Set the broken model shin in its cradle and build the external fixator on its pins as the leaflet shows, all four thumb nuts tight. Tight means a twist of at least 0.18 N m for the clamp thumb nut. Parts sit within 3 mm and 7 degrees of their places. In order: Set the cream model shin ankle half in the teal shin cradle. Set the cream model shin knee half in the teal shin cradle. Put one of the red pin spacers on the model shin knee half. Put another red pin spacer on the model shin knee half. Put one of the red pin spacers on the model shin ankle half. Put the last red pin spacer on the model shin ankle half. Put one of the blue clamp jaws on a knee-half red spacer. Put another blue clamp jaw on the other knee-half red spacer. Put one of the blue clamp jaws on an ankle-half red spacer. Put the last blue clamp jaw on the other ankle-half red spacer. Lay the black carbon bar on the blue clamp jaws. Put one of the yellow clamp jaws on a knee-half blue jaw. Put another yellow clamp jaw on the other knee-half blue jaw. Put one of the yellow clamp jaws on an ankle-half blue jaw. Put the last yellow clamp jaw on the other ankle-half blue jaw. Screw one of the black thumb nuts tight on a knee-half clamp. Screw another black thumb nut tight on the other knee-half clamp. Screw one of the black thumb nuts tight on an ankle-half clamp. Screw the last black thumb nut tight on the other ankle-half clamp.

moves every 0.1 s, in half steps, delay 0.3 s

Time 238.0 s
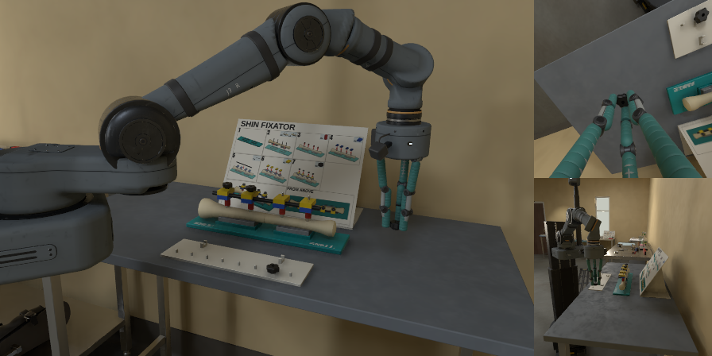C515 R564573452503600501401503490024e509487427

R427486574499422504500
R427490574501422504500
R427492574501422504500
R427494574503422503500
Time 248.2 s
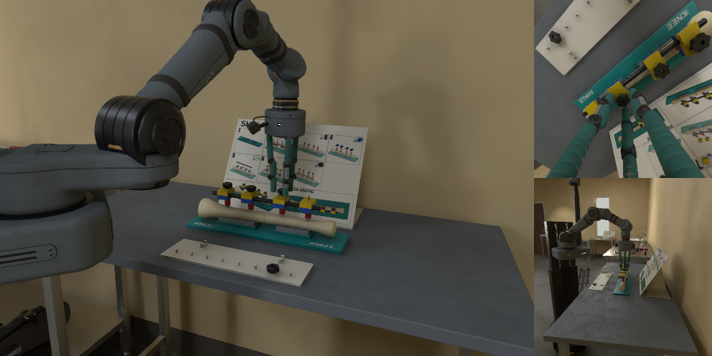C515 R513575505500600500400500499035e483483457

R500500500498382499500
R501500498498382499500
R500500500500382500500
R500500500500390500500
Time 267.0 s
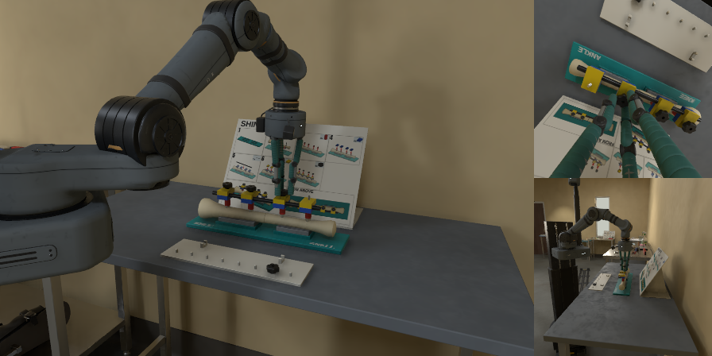C515 R512576505500600500416500445024e483482457

R500500500500602500500
R500500500500604500500e502504501
R500500500500604500500
R501500498500602500500
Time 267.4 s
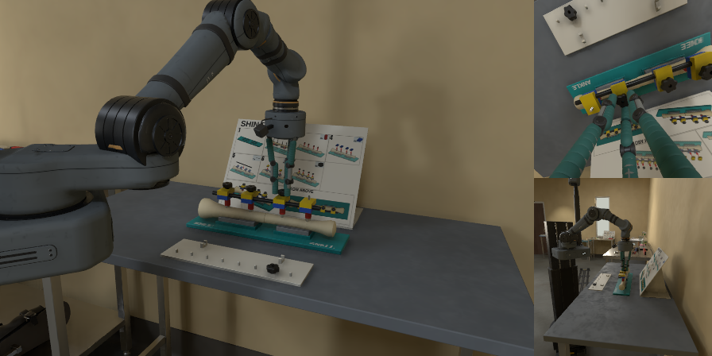C515 R512576505500600500402500519024e483482458

R501500498500604500500
R500500500500602500500
R500500500500604500500
R500500500500602500500
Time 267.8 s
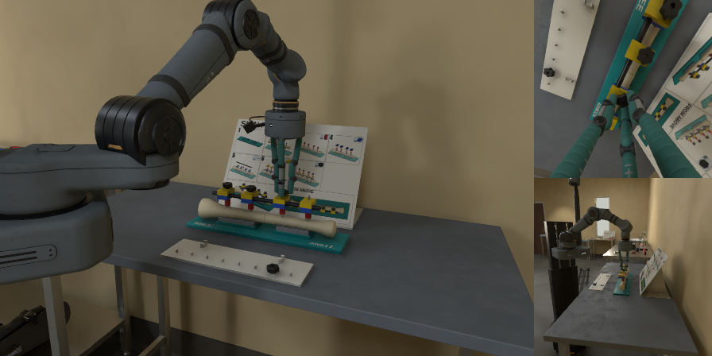C515 R512576505500600500444500583024e483482458

R500500500500602500500e501506496
R500500500500604500500
R500500500500604500500
R500500500500602500500
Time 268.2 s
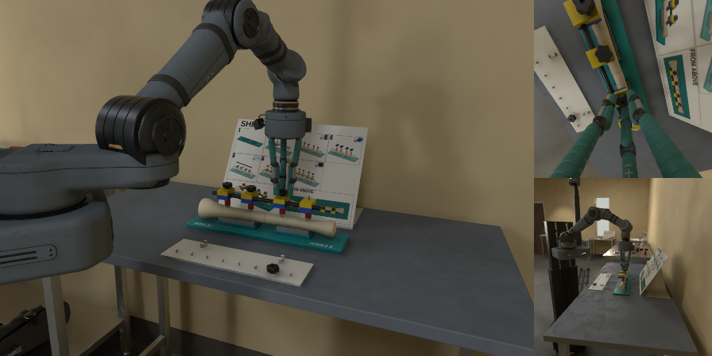C515 R512576505500600500518500598024e483482458

R500500500500602500500
R500500500500604500500
R500500500500604500500
R500500500500600500500
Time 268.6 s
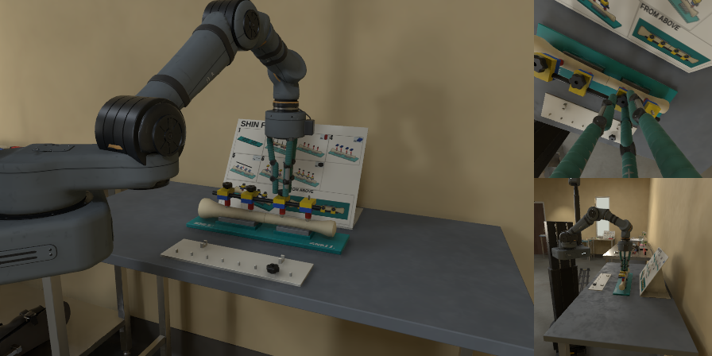C515 R513576505500600500582500557024e483482458

R500500500500576500500
R500500500500550500500
R500500500500526500500
R500500500500512500500
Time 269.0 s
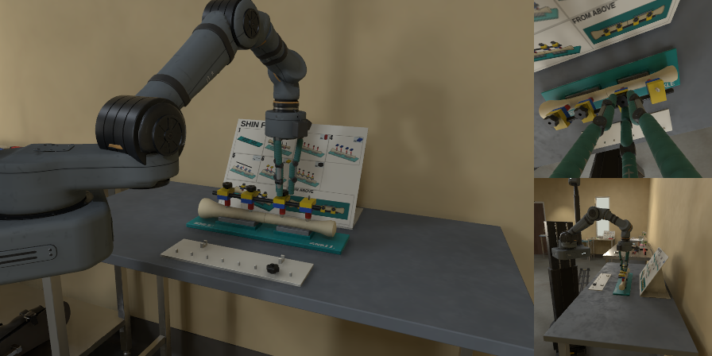C515 R513576505500600500600500493024e483482458

hold
hold
R500500500500504500518
hold
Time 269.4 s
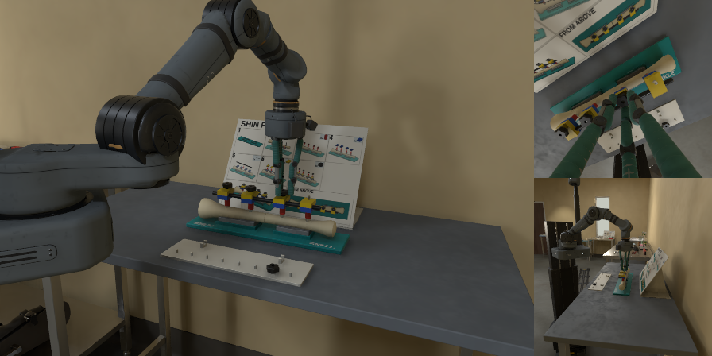C515 R513576505500600500598500482024e483482458

hold
hold
hold
hold
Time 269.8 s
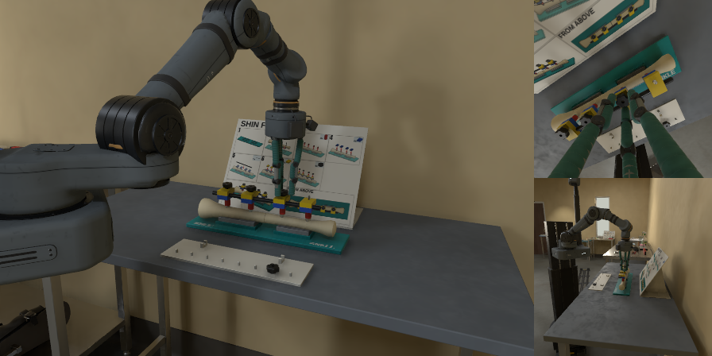C515 R513576505500600500598500481036e483482458

R500496500
R500482500
R501466498500498500500
R499460485500494500500
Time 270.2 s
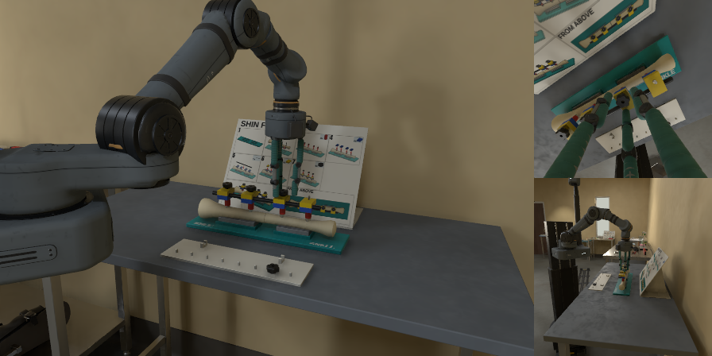C515 R513576505500600500598500481042e483481458

R497466467500484500500
R494478451500466500500
R493488440500446500500
R493494436500432500500
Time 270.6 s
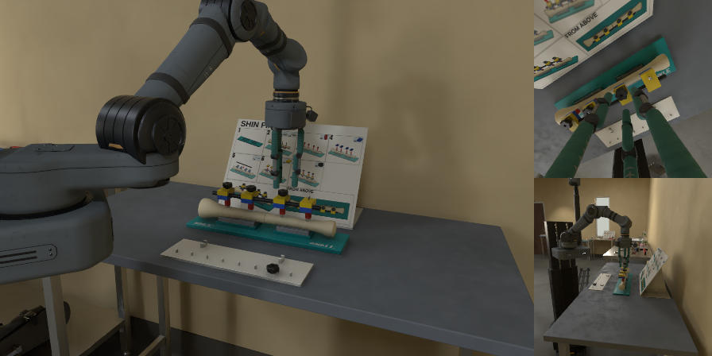C515 R512568502500600500599500487042e482477454

R491498435499424502500
R490502433497422501500
R491504431498420499500
R492506433499420502500
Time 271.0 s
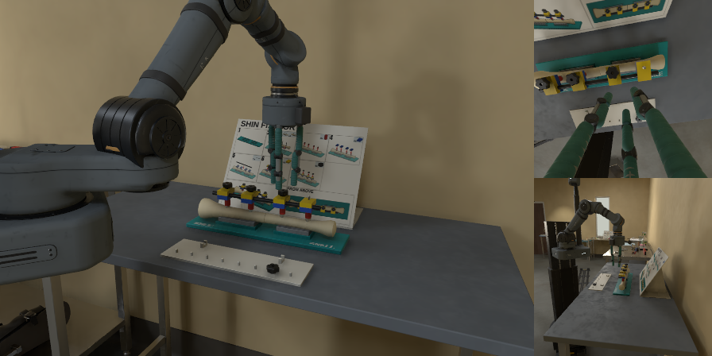C515 R510566488500600501594499535042e480471442

R492508433499420502500e497492448
R493514436499422502500
R493520436499422502500
R493526440500420500500
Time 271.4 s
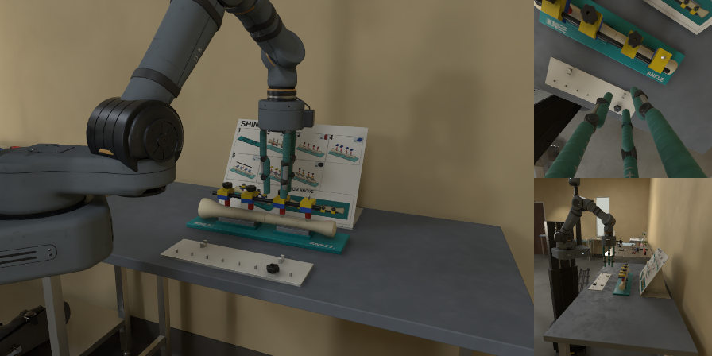C515 R508568474500600501557499582042e478467431

R492532444498420499500
R493540449498422499500
R494546456499422502500
R497548467499430502500
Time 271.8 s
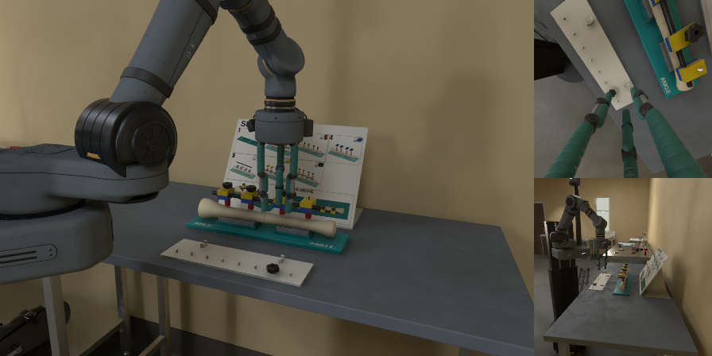C515 R507573460501600500500500600042e477465422

R498550476500440500500
R499548485500456500500
R499544491500472500500
R499532496500486500500
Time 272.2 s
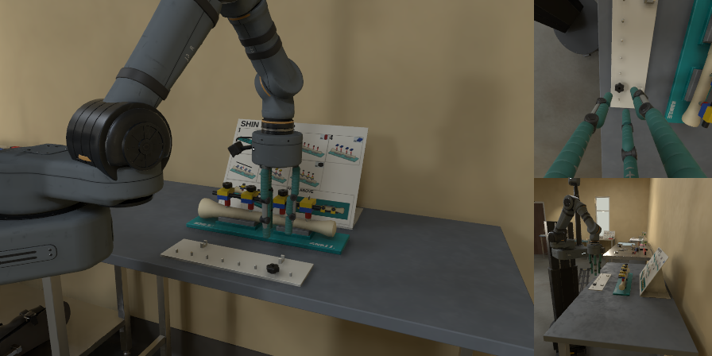C515 R506584453500600500450500586042e479468421

R501520498500494500500
hold
R500500500
hold
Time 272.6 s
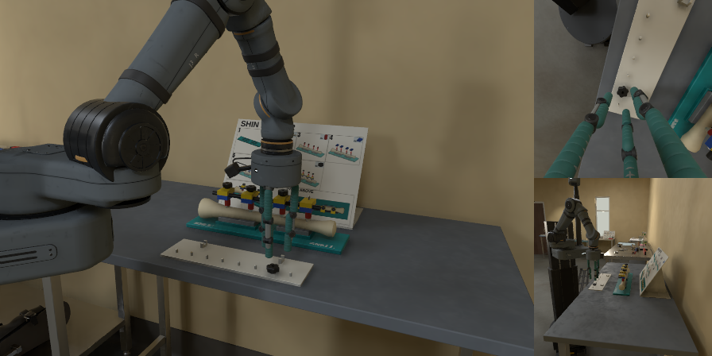C515 R506592451500600500438500578042e482471423

hold
R498518499
R498534499
R499542497
R501540498
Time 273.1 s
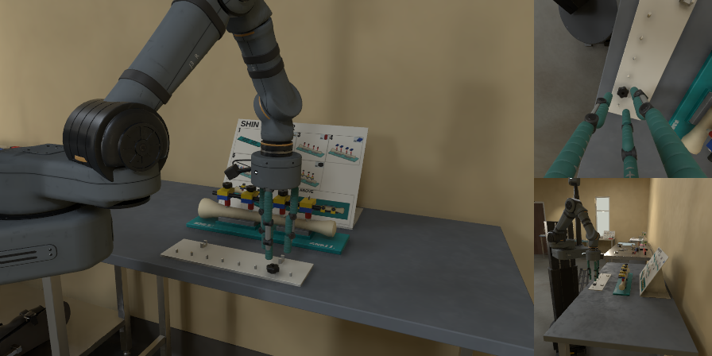C515 R506593451500600500438500578042e483472424

R500528500
R499514502
R499506502
R500502500
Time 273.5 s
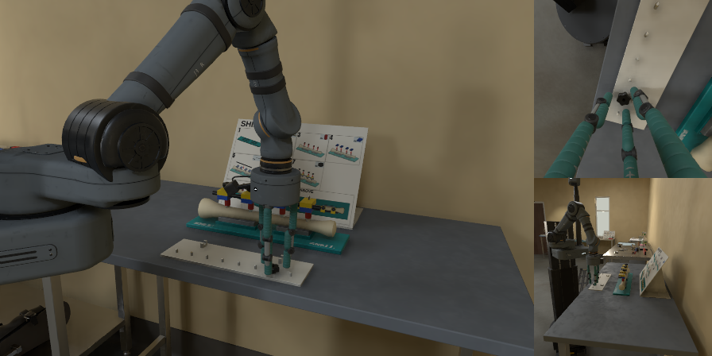C515 R506601451500600500438500578042e486477427

hold
R500500500500500500474
hold
R500500500
hold
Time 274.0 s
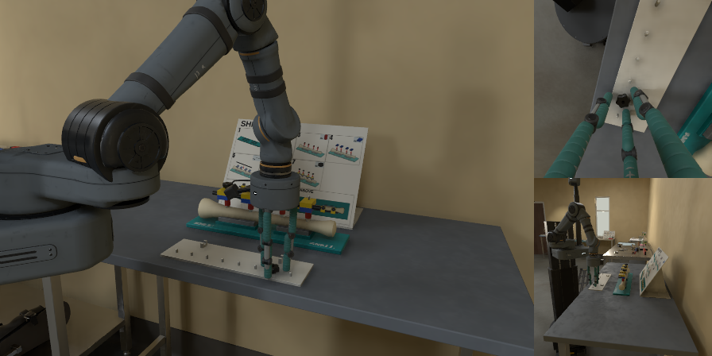C515 R506602451500600500438500578042e486478428

hold
hold
hold
hold
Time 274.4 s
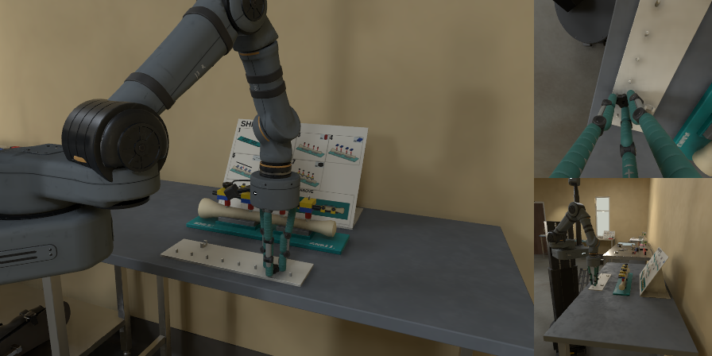C515 R505602451500600500438500578024e486478428

R500500500500500500490
hold
hold
hold
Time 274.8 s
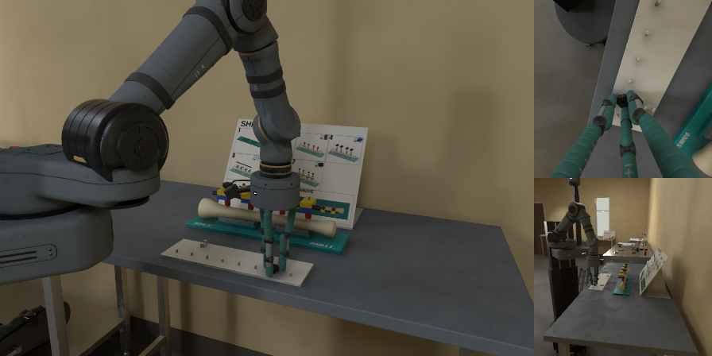C515 R506602451500600500438500578024e486478428

hold
R500478500
R500456500500498500500
R500438500500486500500
R502432505499468502500
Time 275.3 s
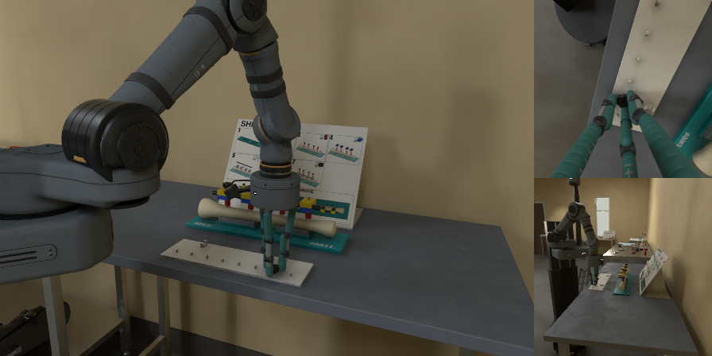C515 R506600451500600500438500578024e485476427

R506436513497448501500
R510444520498432499500
R513450528500422500500
R519452536500418500500
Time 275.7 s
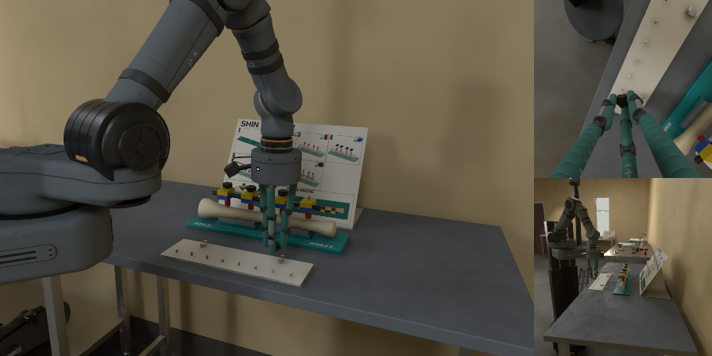C515 R506586452500600500422500562024e480469422

R523458544498416499500
R523464548498416499500
R524472551500416500500
R526478554500416500500
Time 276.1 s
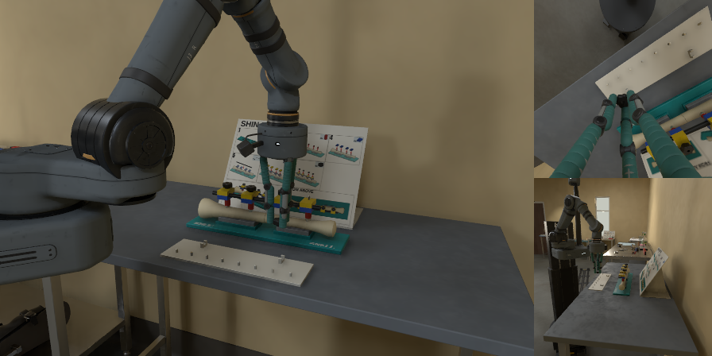C515 R510575460500600500400500506024e479467423

R527484554500416500500
R527488556500416500500
R528490559501416498500e516526540
R528492559501418498500e517530542
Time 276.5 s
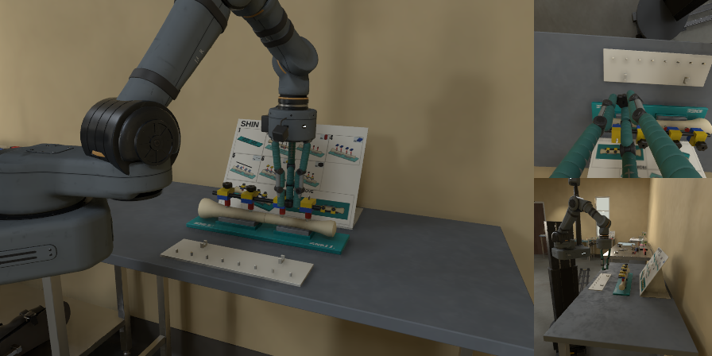C515 R515570471499600500416499446024e482469431

R529496557501416498500
R528498559503416499500
R526500558503424499500
R525502555501436498500
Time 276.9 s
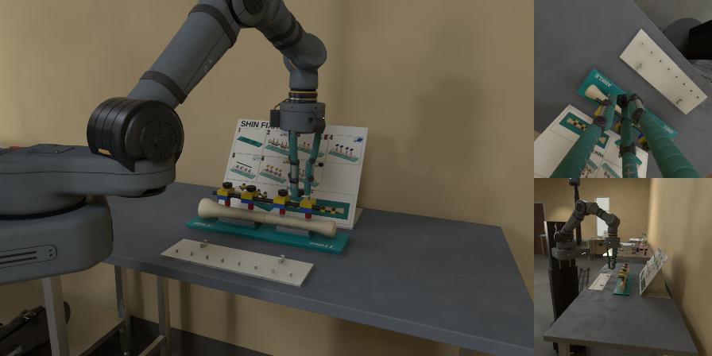C515 R522568484500600499465499406024e487476441

R523508548501456498500
R519514541501474498500
R511516523
R504514506
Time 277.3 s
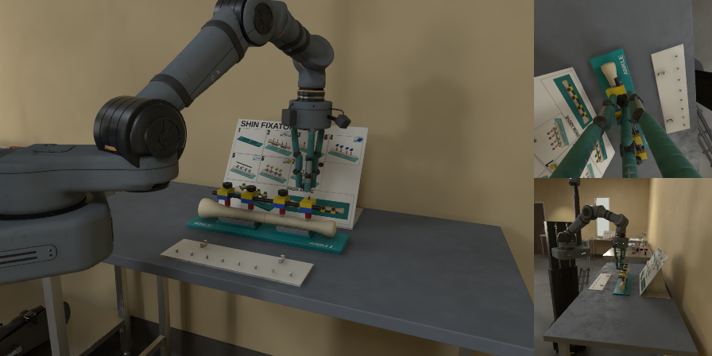C515 R527569495500600500512500401024e490483451

R501508498
hold
hold
hold
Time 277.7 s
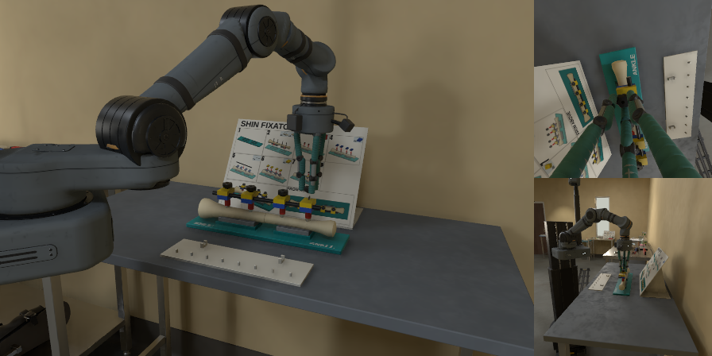C515 R529572498500600500516500401024e491485454

R500502500
R500506500499498502500
R500508500
R500508500
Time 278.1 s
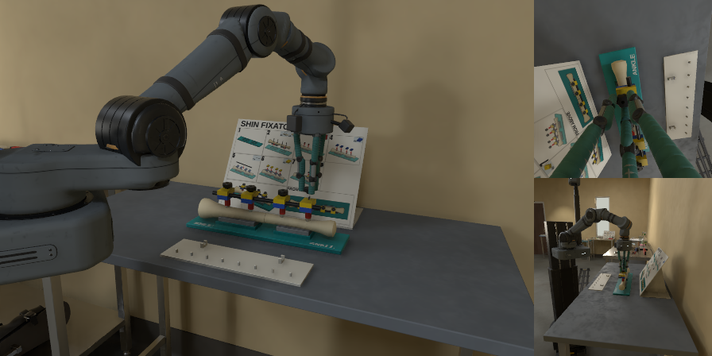C515 R529572498500600500516500401024e491485454

R500508500
R500506500
R500506500
R500508500
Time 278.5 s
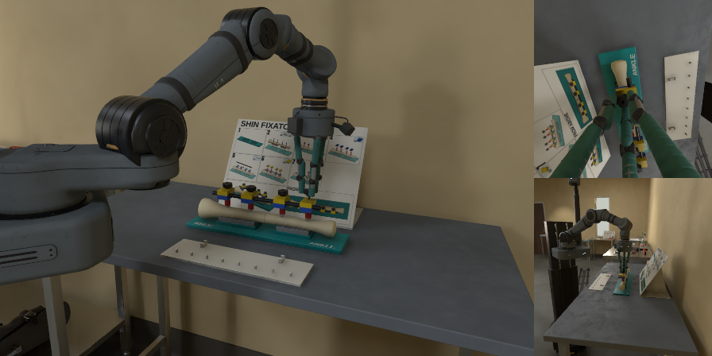C515 R529574498500600500517500401024e492487455

R501506498
hold
hold
R500502500
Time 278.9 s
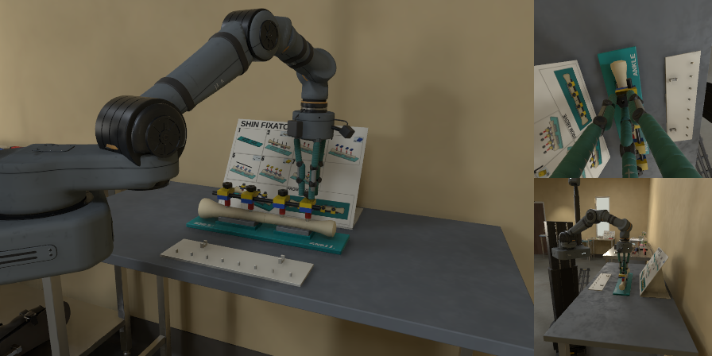C515 R529575498500600500517500401024e492487455

R500502500500512500504
R500504500500534500500
R500504500500564500500
R500504500500594500500
R500504500500612500500
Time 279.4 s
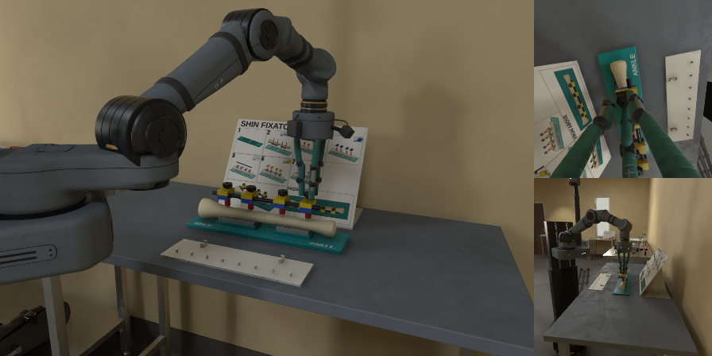C515 R529575498500600500510500401024e492487455

R500504500500616500500e501506496
R500504500500616500500
R501504498500618500500
R500504500500620500500
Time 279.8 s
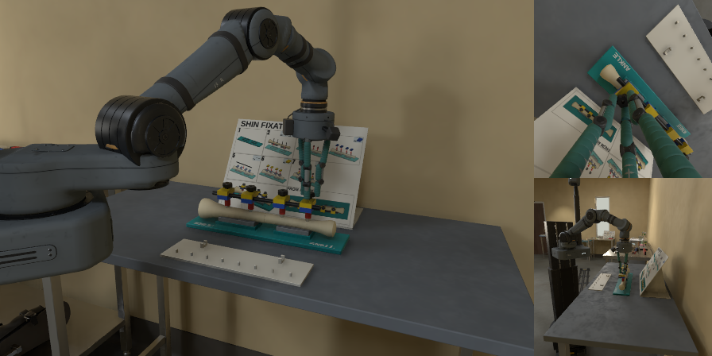C515 R529575498500600500442500418024e492487454

R500504500499620502500
R500504500499618502500
R500504500500618500500
R500504500500618500500
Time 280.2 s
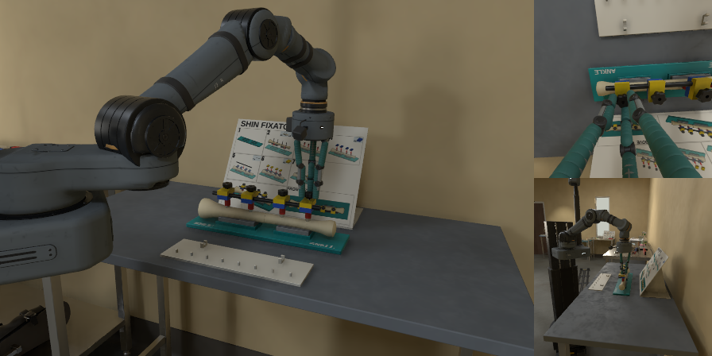C515 R528575498500600500400500493024e492487454

R500504500499618502500
R500504500499620502500e503508499
R500504500500618500500
R500504500500620500500
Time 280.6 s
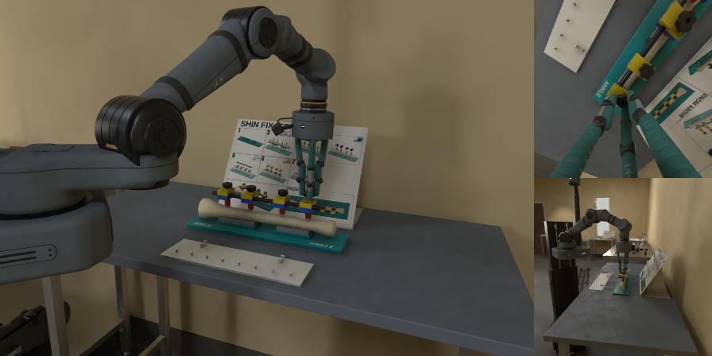C515 R529575498500600500431500572024e492486455

R500504500499618502500
R500504500499618502500
R500504500500618500500
R500504500500618500500
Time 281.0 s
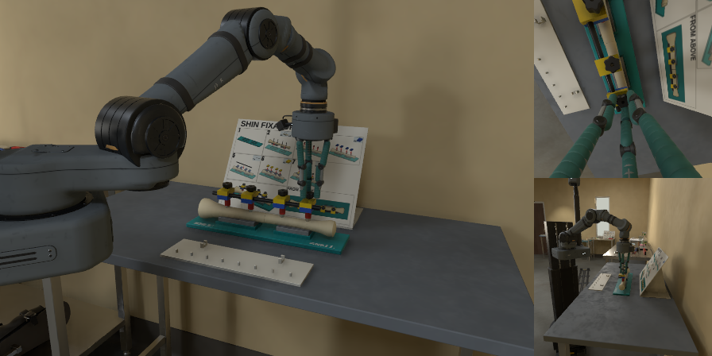C515 R529575498500600500513500599024e492486455

R500504500499618502500
R500504500499620502500e503504499
R500504500500618500500
R501504498500620500500
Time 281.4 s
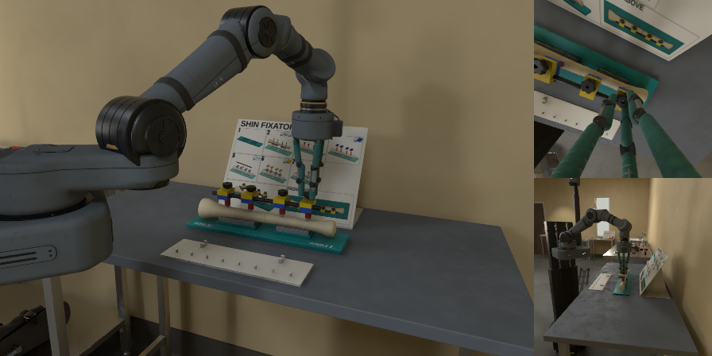C515 R529575498500600500585500552024e492486455

R500504500499618502500
R500504500499604502500
R500504500500578500500
R500504500500536500514
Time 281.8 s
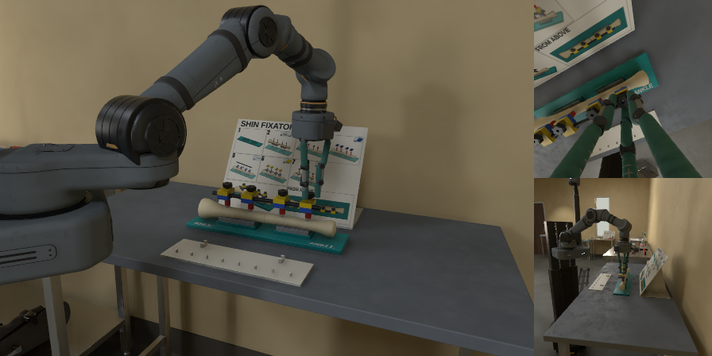C515 R529575498500600500594500467024e492486455

R500504500500488500511
R500502500500444500500
R500498500500406500500
R500496500500388500500
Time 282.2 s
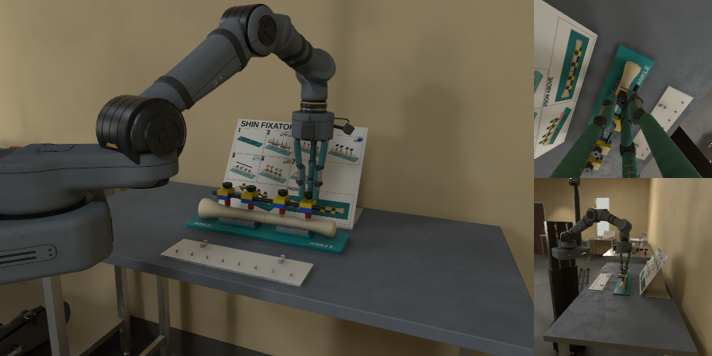C515 R529575498500600500572500430026e492485455

R499496502500382500500e503510497
R499498502500382500500
R501500498500382500500
R500498500502382501500
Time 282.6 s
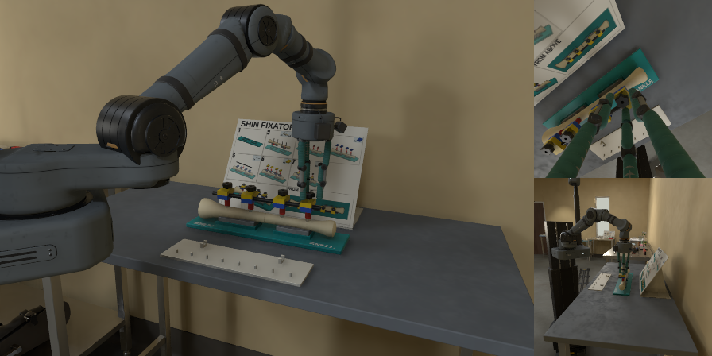C515 R529575498500600500600500494035e492486455

R500498500500384500500
R501500498500382500500
R500500500500380500500
R502500501500382500500
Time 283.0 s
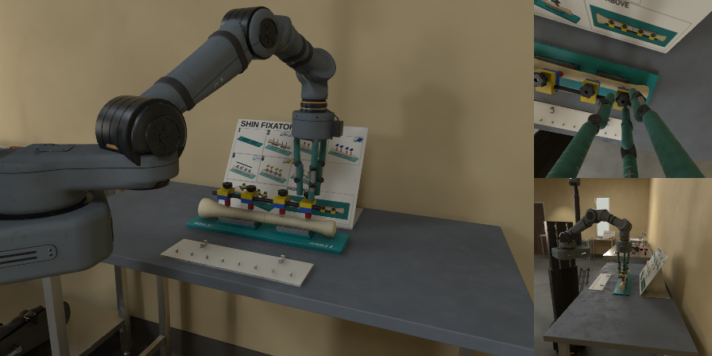C515 R529575498500600500567500574035e492486455

R500500500500382500500
R500502500500384500500
R500500500500382500500
R500500500500382500500
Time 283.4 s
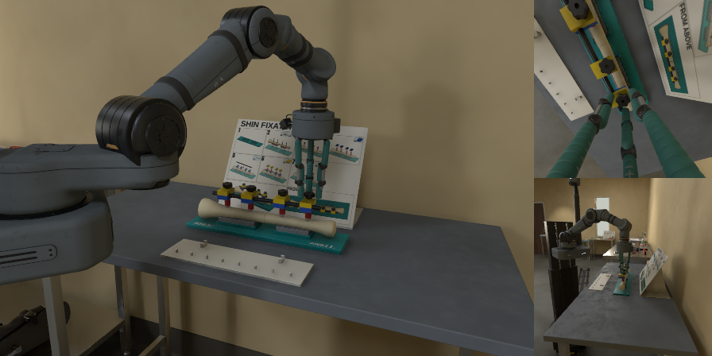C515 R529575498500600500484500599035e492486455

R500500500500382500500
R500500500500382500500e503506499
R500500500500382500500
R500500500500382500500
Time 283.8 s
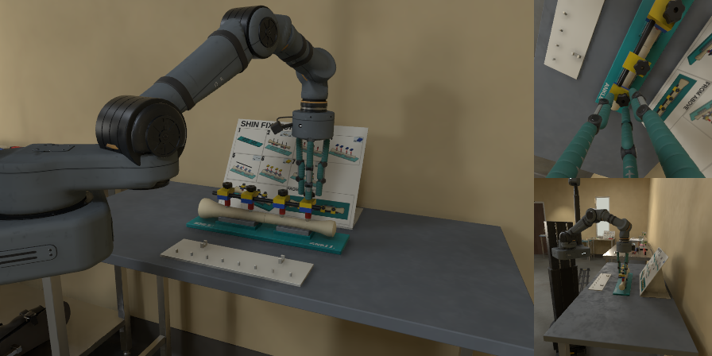C515 R529575498500600500413500549035e492486455

R500500500500382500500
R500500500500384500500
R500500500500382500500
R500500500500386500500
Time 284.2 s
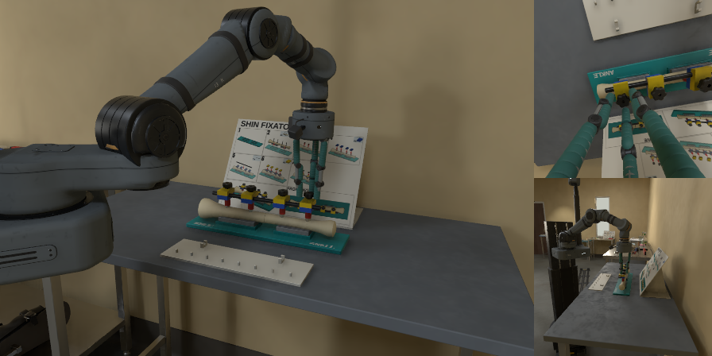C515 R529575498500600501407500463035e492486454

R500500500500394500500
R500500500500422500500
R500500500501464498500
hold
